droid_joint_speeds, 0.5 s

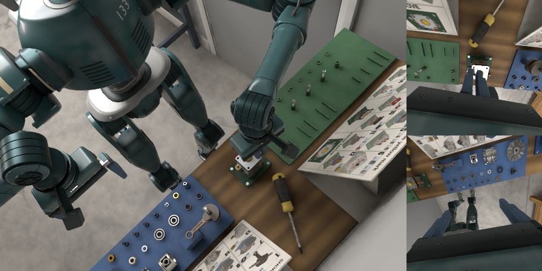R joints 95 57 -65 121 -71 113 -111, 348 -229 298, 0 0 -100, 0 -100 0, 110. L joints 78 27 -77 96 -100 98 59, 466 89 132, 0 0 -100, -13 -99 0, 8. Torso joints 479. Base. Camera 692 -94 888, -42 14 -89, 66 72 -20

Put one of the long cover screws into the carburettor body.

[0.00, 0.00, 0.00, 0.00, 0.00, 0.00, 0.00, 0.00, -0.09, 0.01, -0.06, -0.01, -0.09, -0.09, -0.02, 1.00, 0.000, 0.000, 0.000, 0.000]
